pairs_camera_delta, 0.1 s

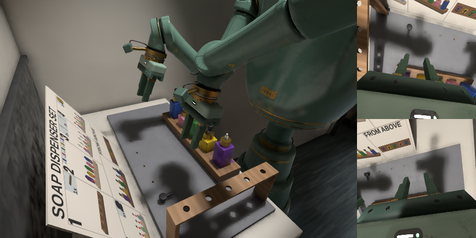R -119 -81 675, -34 87 36, -48 -49 73, 38. L 30 54 538, -26 87 41, -48 -49 73, 38. Base. Camera 493, 4 -84 -54

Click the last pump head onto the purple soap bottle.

R: position x=+0 y=+0 z=+0 rotation rx=+0.0 ry=+0.1 rz=+0.1 | L: position x=-22 y=+37 z=-15 rotation rx=-0.1 ry=-0.1 rz=+0.2 | base forward=+0 left=+0 turn_left=+0.0
